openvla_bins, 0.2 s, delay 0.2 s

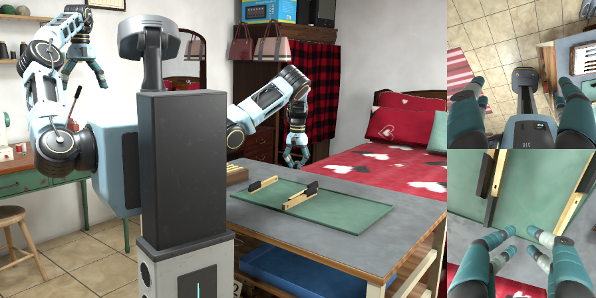R 293 62 1587, 0 97 23, -95 -8 31, 15, tips 19 -16 131, 19 16 131, -19 16 131, -19 -16 131. L -464 -211 1300, 0 97 23, 83 -12 54, 112, tips 19 66 131, 19 -66 131, -19 -66 131, -19 66 131. Base. Camera 520, 0 -97 -23

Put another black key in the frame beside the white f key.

140 140 119 128 147 131 36 128 128 128 128 128 128 128 128 128 128 128 128 128 128 128 128 128 128 255 128 128 128 128 128 128 128 128 128 128 128 128 128 128 128
